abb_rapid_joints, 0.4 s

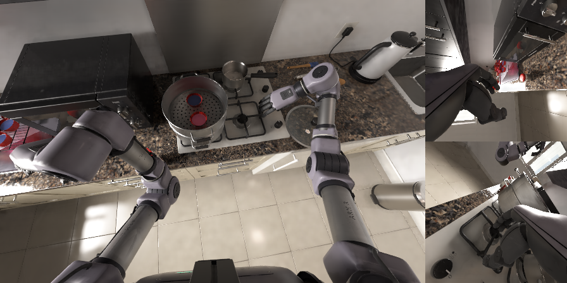R joints 46 25 53 -122 110 67, 576 -296 119, 17 8 -98, -28 96 3, 66, tips 15 6 124, 24 87 126, 5 87 126, -14 87 122, -36 87 109. L joints 33 -10 134 -82 -111 -37, 300 384 331, -38 55 -74, -72 -68 -13, 42, tips 16 -18 124, 23 -75 125, 5 -76 125, -11 -40 66, -27 -37 60. Torso joints 528. Base. Camera 216 -3 699, 36 -2 -93, -6 -100 0
T_ROB_R: MoveAbsJ [46.0,24.8,52.7,-122.0,110.0,66.6], vmax, fine, tool0;
T_ROB_R: g_MoveTo 66.3;
T_ROB_R: Set_thumb [15.2,5.9,124.4];
T_ROB_R: Set_index [24.2,87.2,125.8];
T_ROB_R: Set_middle [5.0,87.1,125.5];
T_ROB_R: Set_ring [-14.4,87.4,122.0];
T_ROB_R: Set_little [-36.4,86.6,109.3];
T_ROB_L: MoveAbsJ [33.3,-9.9,134.2,-82.0,-111.5,-37.2], vmax, fine, tool0;
T_ROB_L: g_MoveTo 42.4;
T_ROB_L: Set_thumb [15.5,-18.0,123.9];
T_ROB_L: Set_index [23.0,-75.1,125.3];
T_ROB_L: Set_middle [5.0,-75.6,125.2];
T_ROB_L: Set_ring [-11.3,-40.4,66.0];
T_ROB_L: Set_little [-27.0,-37.4,59.6];
Set_torso [527.8];
Set_base [0.0,0.0,0.0];

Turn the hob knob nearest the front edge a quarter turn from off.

T_ROB_R: MoveAbsJ [47.5,28.5,41.9,-126.2,108.4,65.5], vmax, fine, tool0;
T_ROB_R: g_MoveTo 55.6;
T_ROB_R: Set_thumb [15.2,15.9,124.4];
T_ROB_R: Set_index [24.0,82.1,125.8];
T_ROB_R: Set_middle [5.0,81.9,125.6];
T_ROB_R: Set_ring [-14.4,83.4,122.0];
T_ROB_R: Set_little [-35.3,83.4,109.5];
T_ROB_L: g_MoveTo 42.8;
T_ROB_L: Set_thumb [15.0,-17.5,123.9];
T_ROB_L: Set_index [23.1,-74.5,125.3];
T_ROB_L: Set_ring [-11.5,-40.3,66.1];
T_ROB_L: Set_little [-27.2,-38.0,59.1];
Set_base [-0.1,0.0,0.0];
